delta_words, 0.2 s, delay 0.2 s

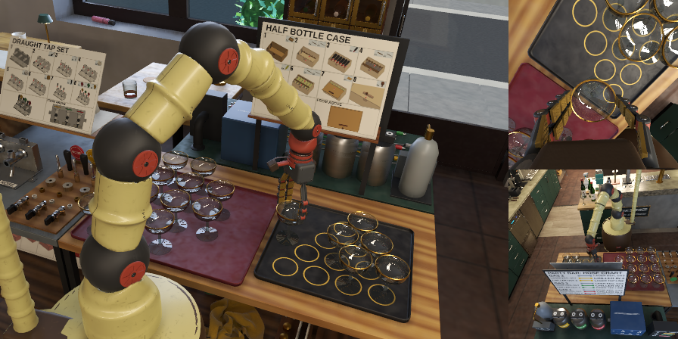R 166 787 1020, -1 100 1, 39 1 -92, 89. Camera 944, 4 54 84, 100 -7 0

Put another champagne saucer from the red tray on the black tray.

R right 48 down 11 near 88 tipnear 1 close 5
